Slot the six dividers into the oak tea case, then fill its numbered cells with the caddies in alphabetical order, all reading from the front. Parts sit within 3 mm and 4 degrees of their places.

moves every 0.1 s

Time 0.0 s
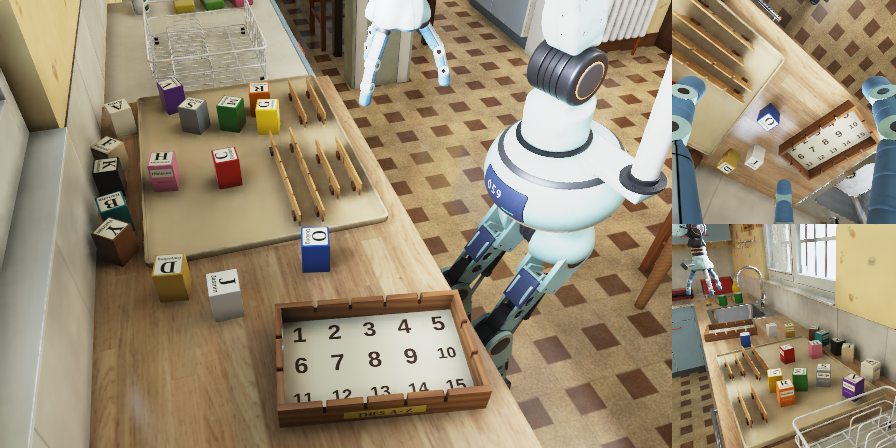C543 R520610455500600500543500410142t500418647i571541647m429541647e593549502

hold
R500496500
R499488500e500489500
R499479500500500501500e501478500
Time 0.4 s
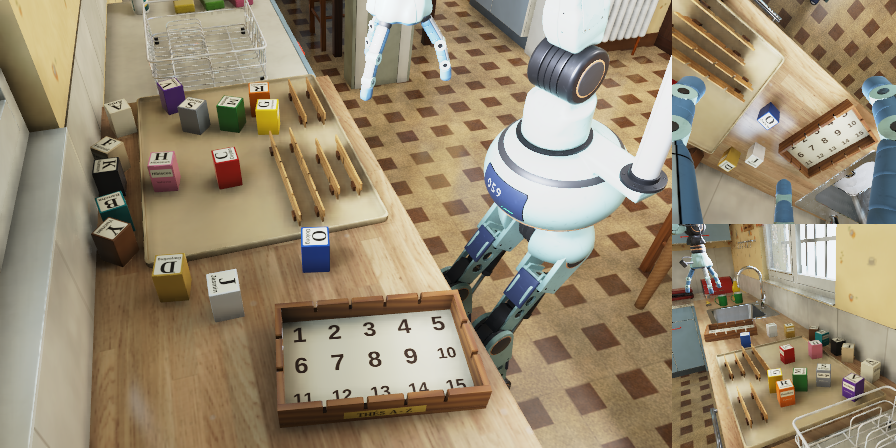C543 R521606455499600500543500410142t500418647i571541647m429541647e593548502

R498476499e501472500
R498483499e500475500
R500489500500500499500e500480500
R502498501
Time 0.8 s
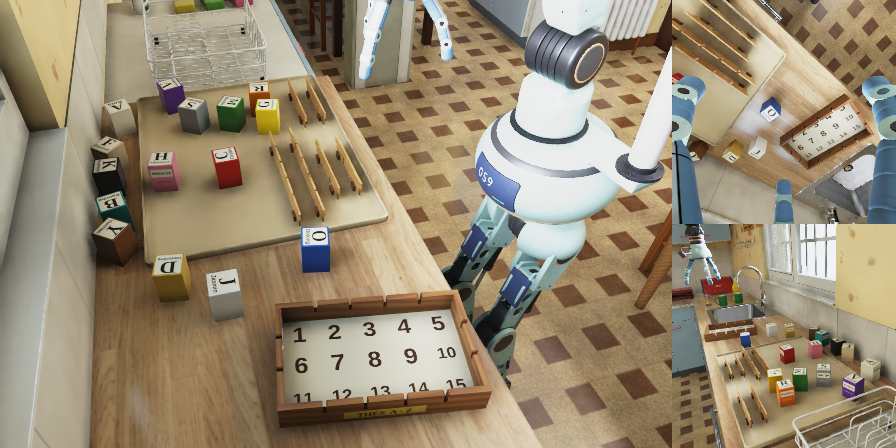C543 R520599454499600500543500410142t500418647i571541647m429541647e593537502

hold
hold
hold
hold
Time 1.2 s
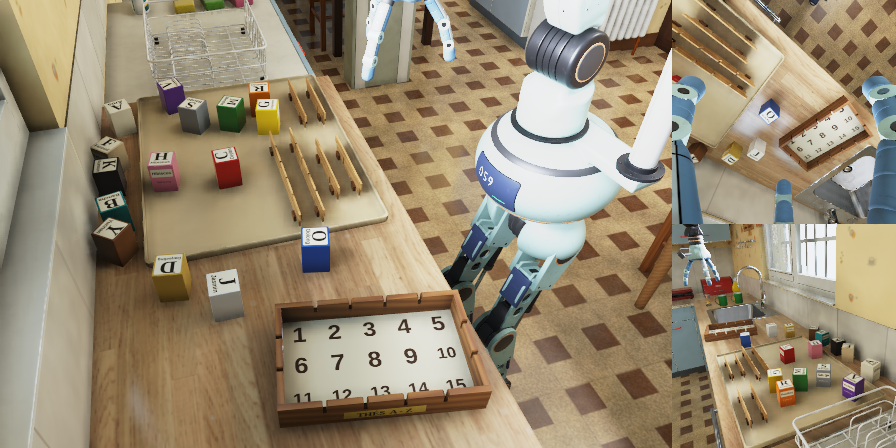C543 R521599455500600500543500410142t500418647i571541647m429541647e593537502

R492500505500501500500t500507500i494497500m506497500
R486500512500504500500t500512500i490494500m510494500
R479499519499512502500t500511500i490494500m510494500
R473498524499522505500t500509499i491495499m509495499
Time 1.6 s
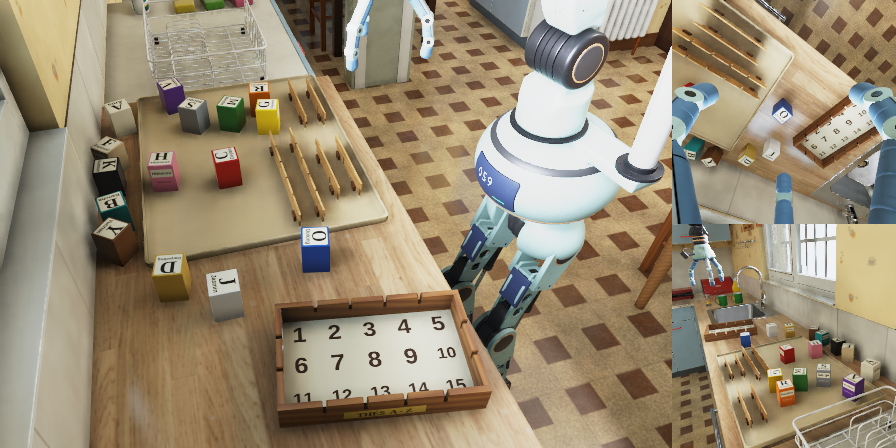C543 R513599461498600499531500405123t500430647i560535647m440535647e591537503

R472503526499529506500t500506500i491495500m509495500
R472508527499533507500t500505500i490495500m510495500
R472513526500534508500t500505500i490494500m510494500
R473518524502534507500t500507500i490494500m510494500
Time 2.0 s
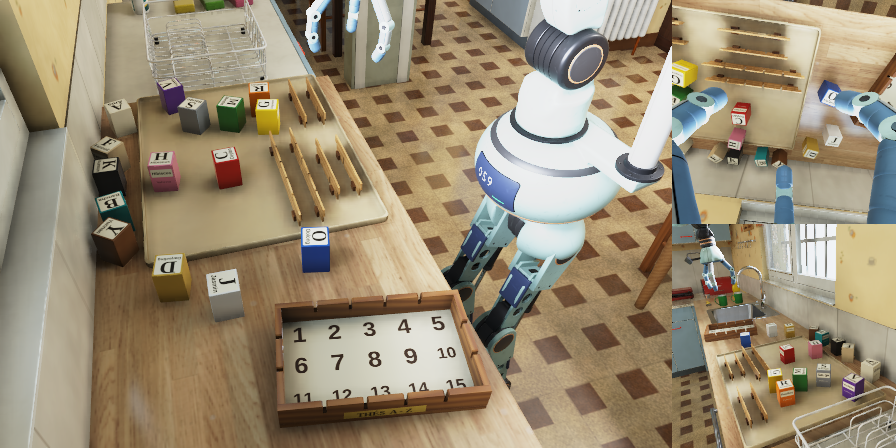C543 R501603472488599502482500402101t500438647i549528647m451528647e589538504

R475523522503534507500t500508500i490494500m510494500
R476526521503534507500t500508500i490494500m510494500
R479529518504534507500t500508500i490494500m510494500
R482531516505535506500t500508500i490494500m510494500
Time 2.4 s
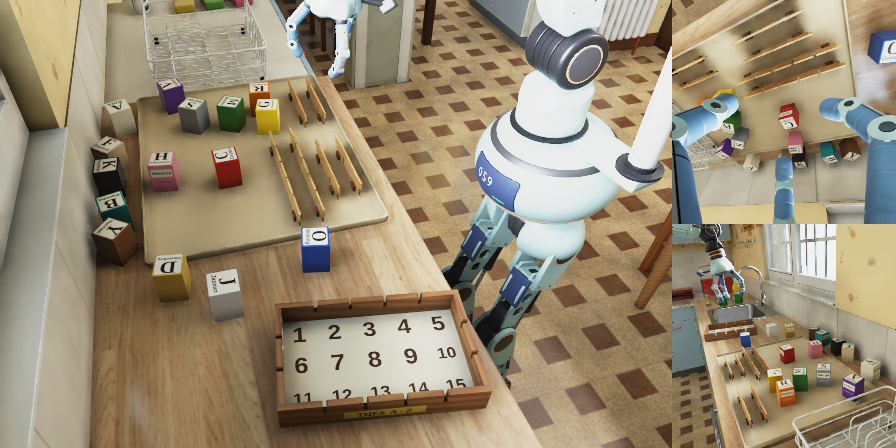C543 R492613480483598512441500419079t500446647i538522647m462522647e583540503

R484534514505535506500t500509500i489494500m511494500
R484537512505534505500t500511500i489494500m511494500
R485542512506532504500t500512500i489494500m511494500
R486548511506528503500t500512500i489494500m511494500
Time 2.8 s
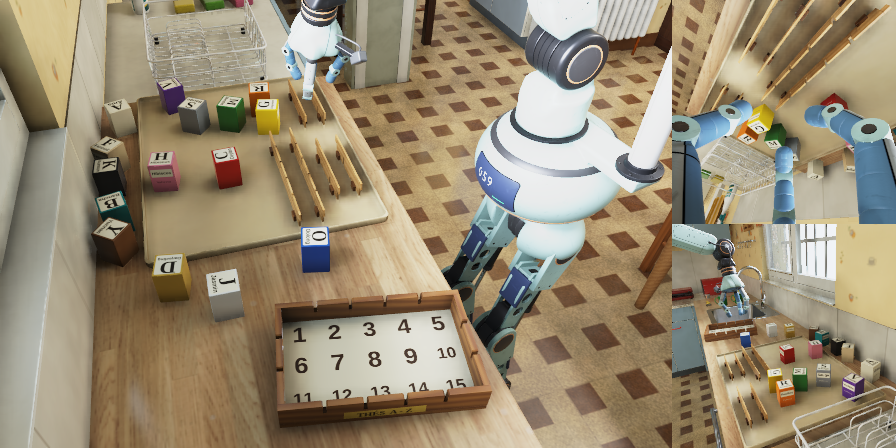C543 R484632487488595530407500462047t500461647i524514647m476514647e571545498

R489554509504517502500t500512500i493496500m507496500
R492557508501506501500t500513500i495497500m505497500
R495558506t500513500i496498500m504498500
R497556503t500503499i495497498m505497498
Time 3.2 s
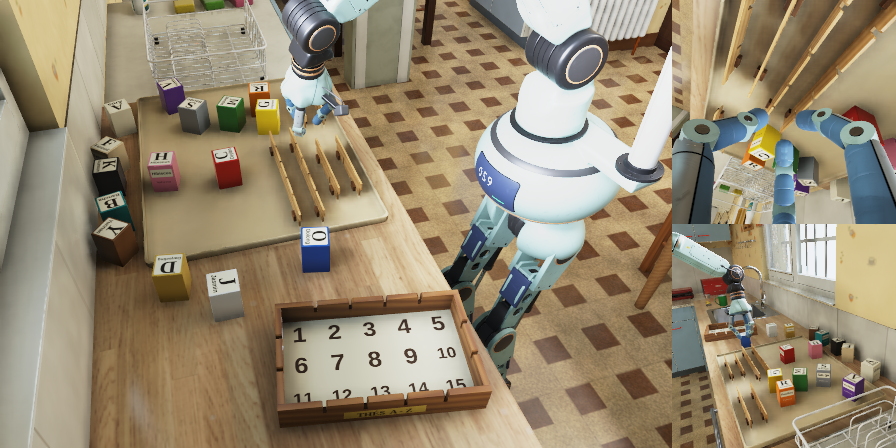C543 R481657491491594533404500472027t500477647i517510647m483510647e559553495

R498551501t500511495i483490491m517490491
R498542500t500504499i495497498m505497498
R499529500t500513496i488493494m512493494
R500519499t500517492i484491488m516491488
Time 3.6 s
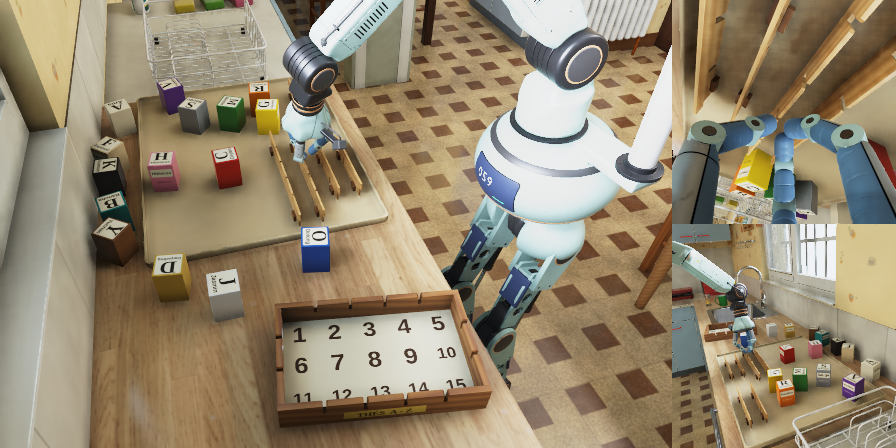C543 R480673491491594533404500472002t500487643i506503642m494503642e552560492

R500509499t500497502i509505504m491505504
R500503500t500491505
hold
R500500500
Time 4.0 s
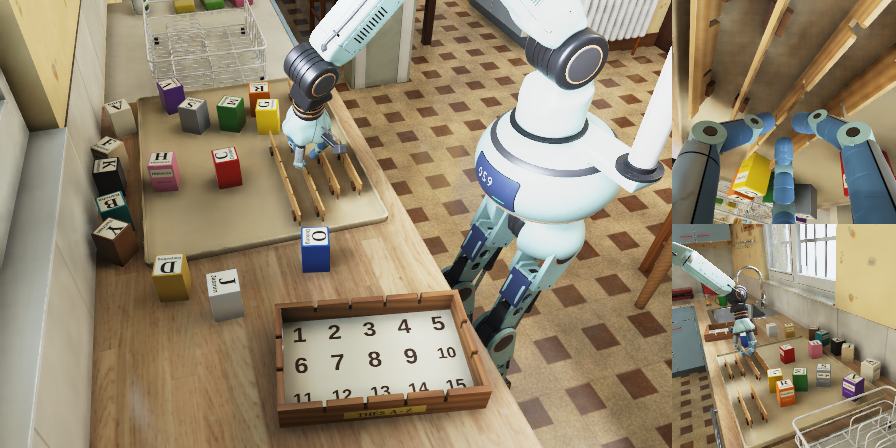C543 R480675490490594533404500472020t500481647i515509646m485509646e551561492

R500502500
R500510499
R499518499
R499518499
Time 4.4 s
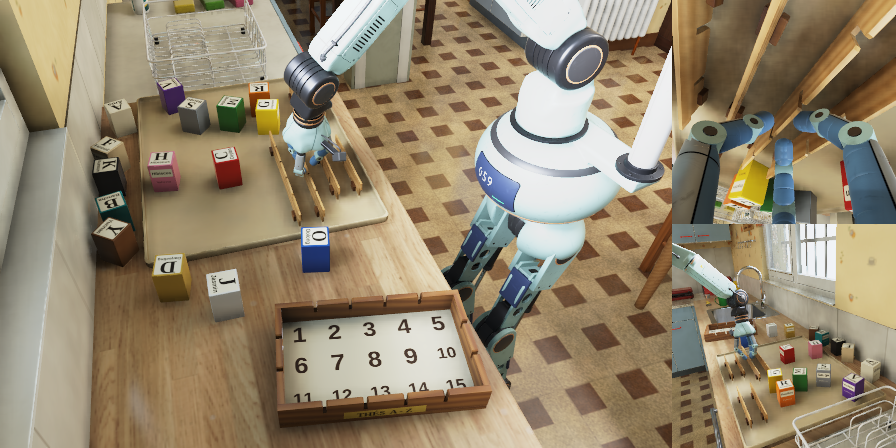C543 R480680490490594533404500472022t500481647i516509646m484509646e549563491

R500513500
hold
R500501500
hold
hold
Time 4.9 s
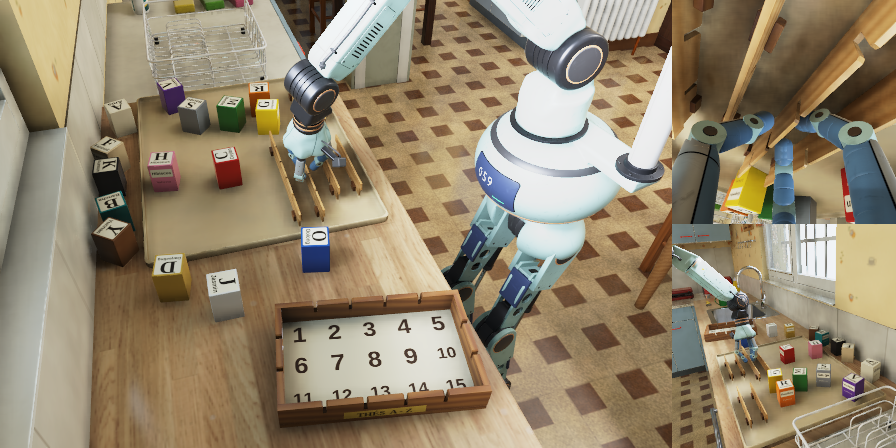C543 R480682490490594533404500472022t500481647i516509646m484509646e547565491

Rt500505500i496498500m504498500
hold
Rt500505500i496498500m504498500
Rt500505500i496497500m504498500
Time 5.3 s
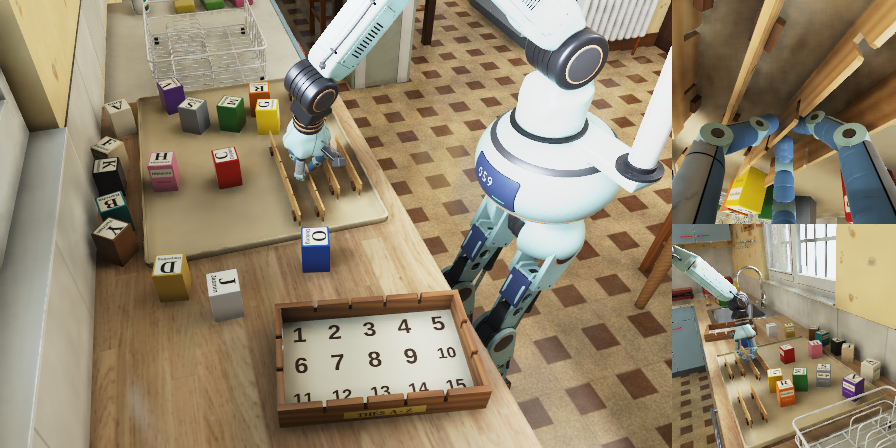C543 R480682490490594533404500472014t500486647i513508647m487507647e547565491

Rt500505500i496497500m504498500
Rt500505500i496497500m504497500
Rt500500499i495497500m505497500
Rt500500499i495497499m500500499
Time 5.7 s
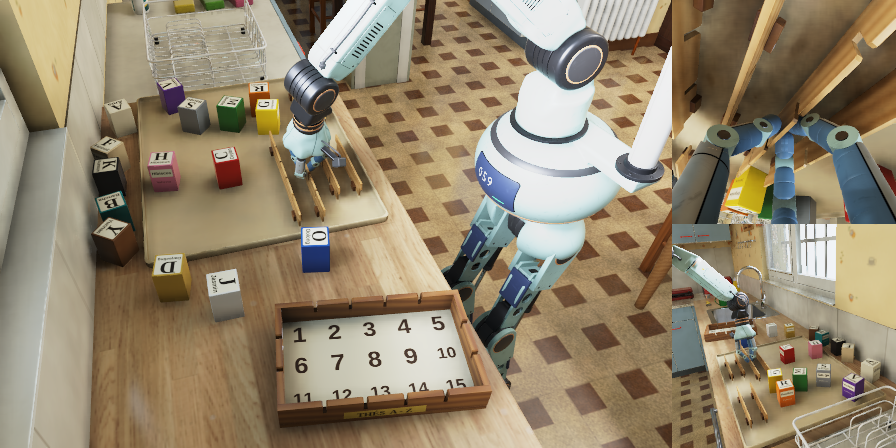C543 R480682490490594533404500472006t500488647i509506648m491506647e547565491

Ri494496499m499500499
Rt500509496i493495495m508495495
Rt500519490i480487484m522487486
Rt500528482i471482471m532481473
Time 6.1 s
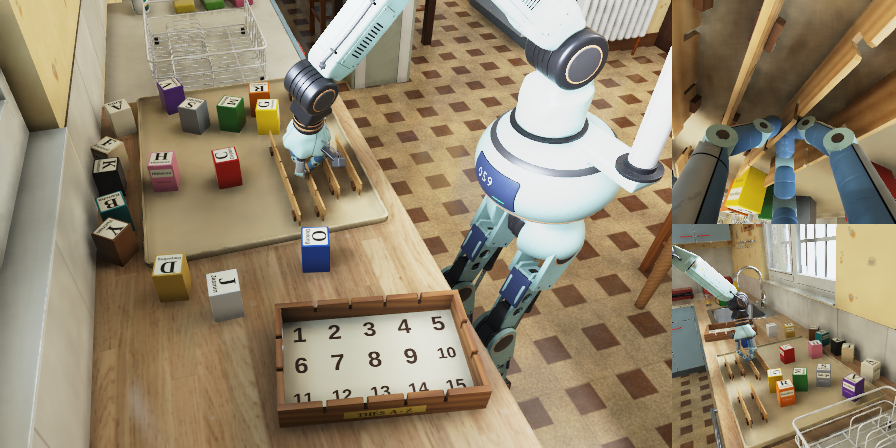C543 R480682490490594533404500472000t500490646i505504646m494504645e547565491

R500496500t500529480i469481469m532481470
R500491500
R500486500m530481471
R500480498
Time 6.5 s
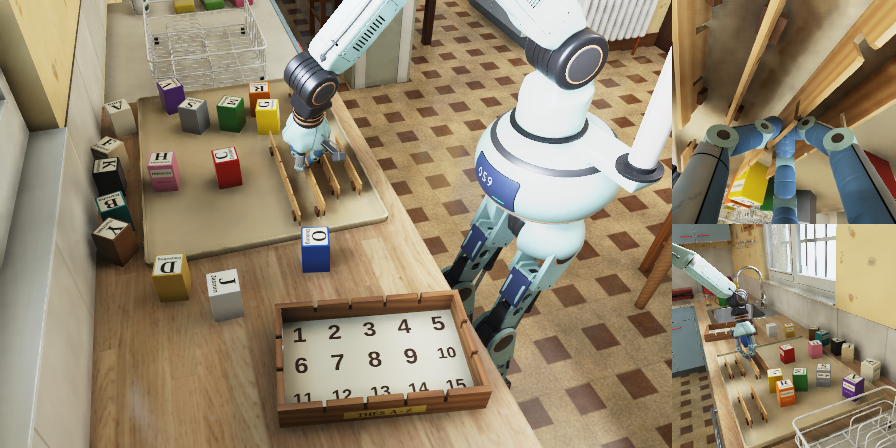C543 R480678490490594533404500472000t500490646i505504646m495504645e549563491

R504471488
R508465475500498500500
R513470460500493499500
R516479448500488499500
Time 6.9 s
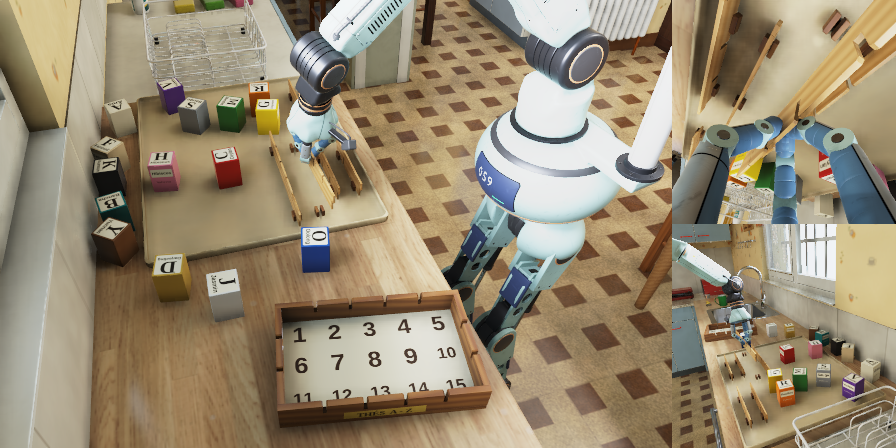C543 R484665477488594532406500465000t500491646i505504646m495504645e556558489

R516488442500482499500
R515494441500478499500
R517498441500477499500
R518501441500476499500
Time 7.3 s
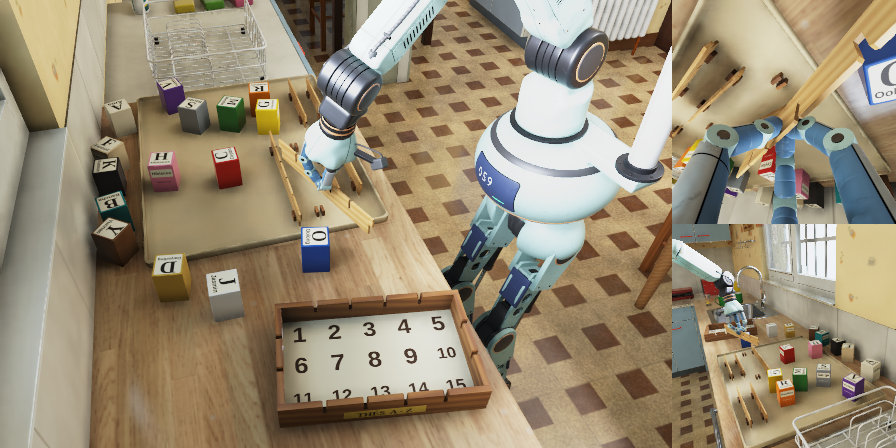C543 R491662451480594527422501437000t500491646i505504646m495504645e562557480

R517502439499476498500
R515502438499477498500
R516500438500477499500
R518499438500476499500
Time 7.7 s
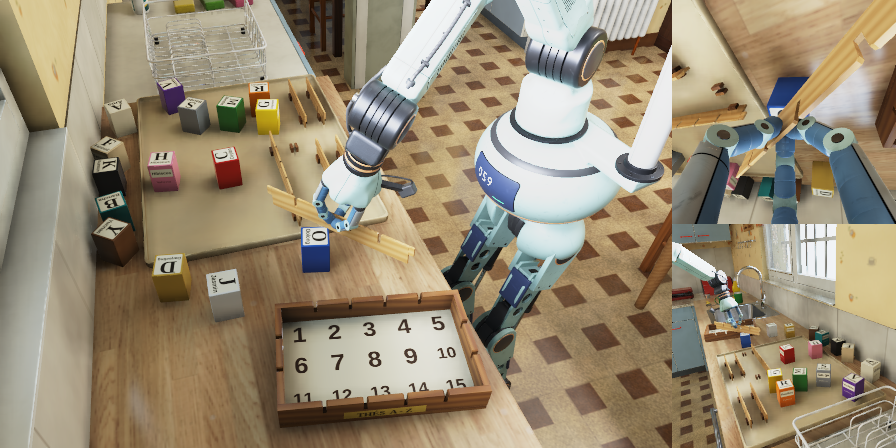C543 R497663428474594520445503417000t500491646i505504646m495504645e566560469

R519499438500476499500
R519501439500476499500
R518500438499476499500
R517499438499477499500
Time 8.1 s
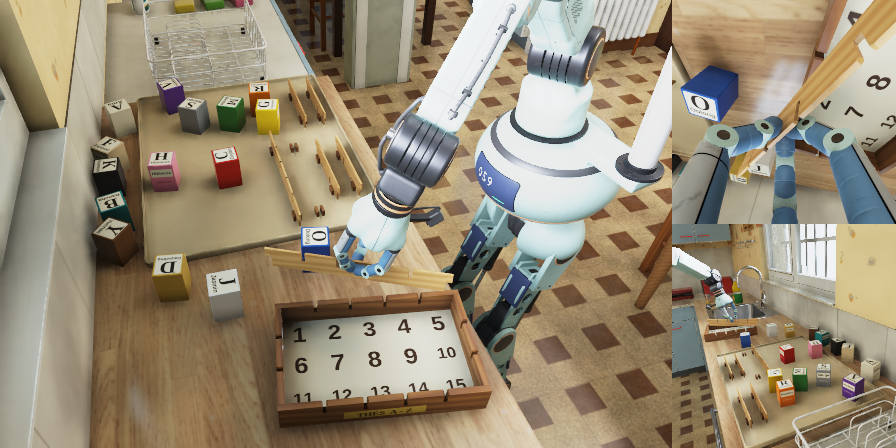C543 R506662397470595509482504402000t500491646i505504646m495504645e569567458

R517499439500478499500
R517501440500479499500
R515505445500485500500
R512510454500491500500
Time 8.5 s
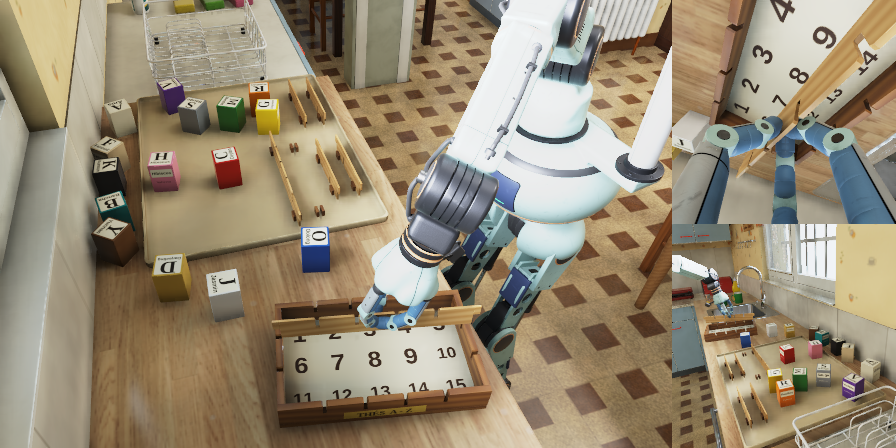C543 R513664372469595503508505400000t500491646i505504646m495504645e572579446

R508514471499496500500
R504514487
R501508496
hold
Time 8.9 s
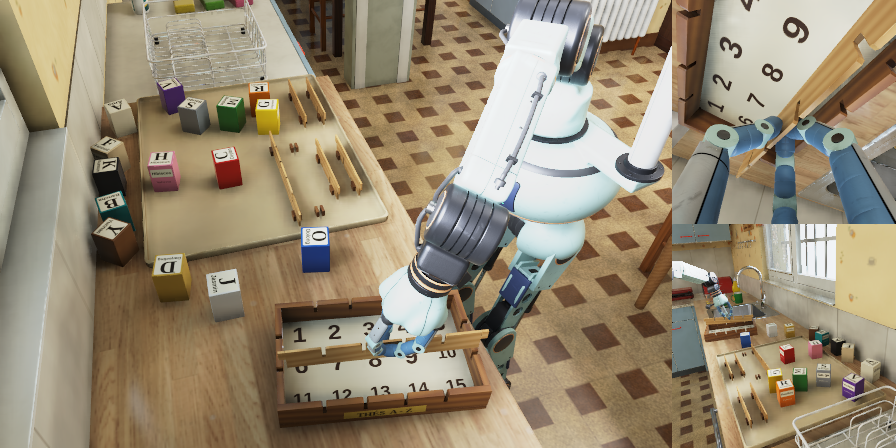C543 R515668366469595501510505401000t500491646i505504646m495504645e572587440

hold
hold
R499501501499500500500
R497502503498499500500
R497503503498499500500
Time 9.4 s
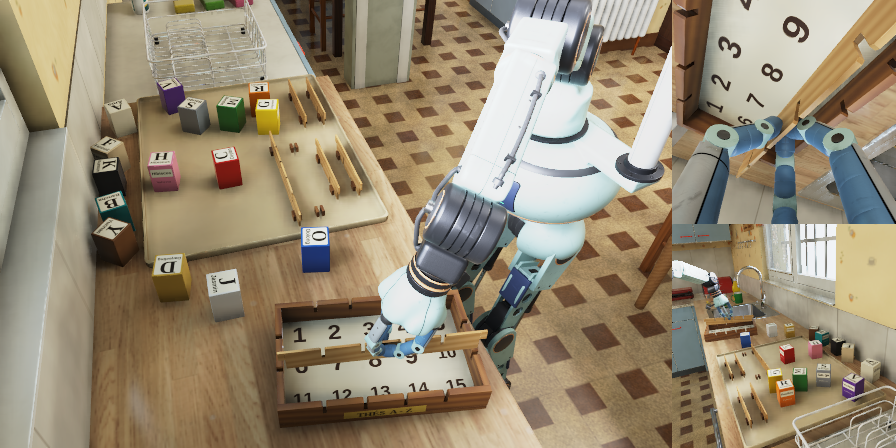C543 R514669367469595500511503401000t500491646i505504646m495504645e572585441

R499505502
R500506500
R500506500
R500506500
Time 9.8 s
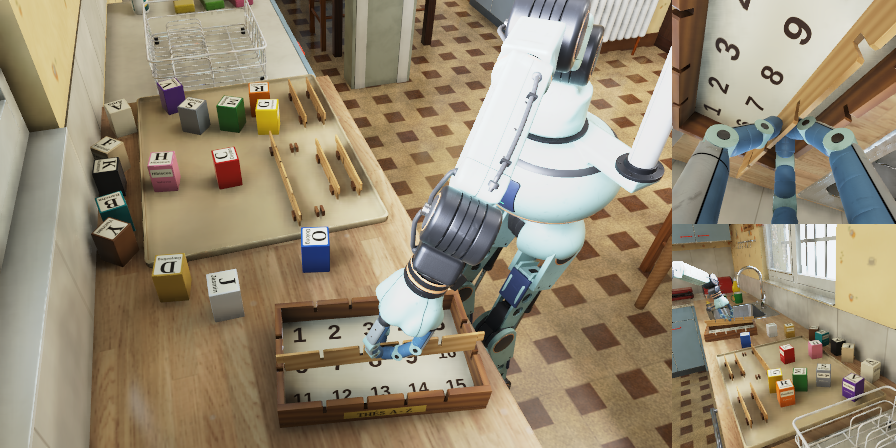C543 R514671367469595499511502401000t500491646i505504646m495504645e572586441

R500506500
R500506500
R500506500
R499506500
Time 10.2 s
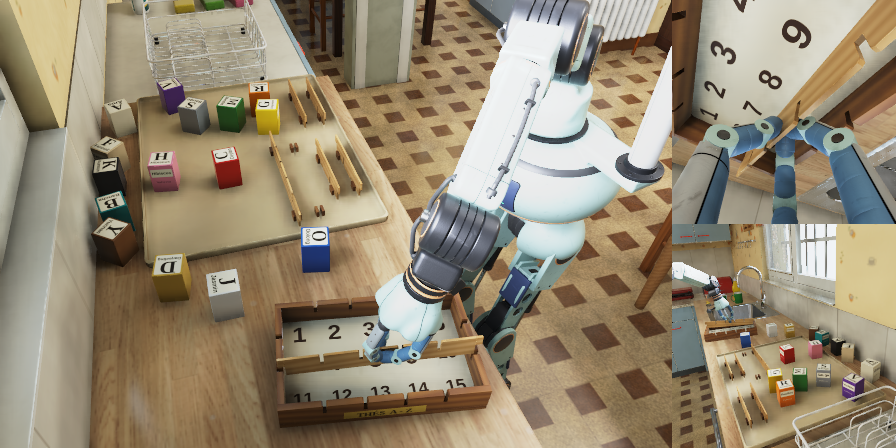C543 R514674367469595499511502401000t500491646i505504646m495504645e571587441

R498506500
R497505500
R497505500
R498505500500500501500
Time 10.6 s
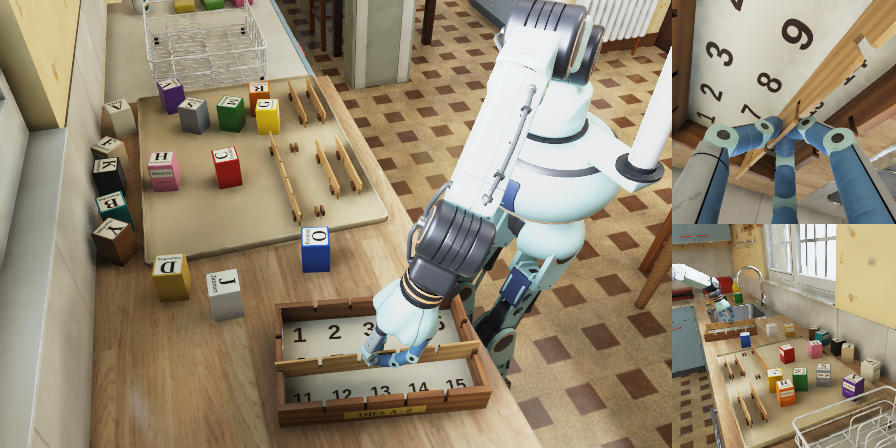C543 R513676367470595499511502401000t500491646i505504646m495504645e571588441

R498505500
R498505500
R498506500499500501500
R499507500499500502500
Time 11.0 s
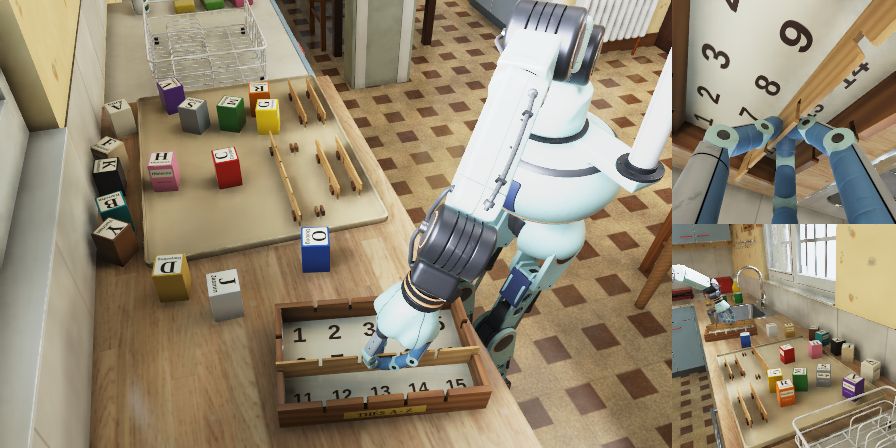C543 R514678367468595498511502401000t500491646i505504646m495504645e571588440

R500506500500500503500
R499506500
R498507500500500501500
R499505500
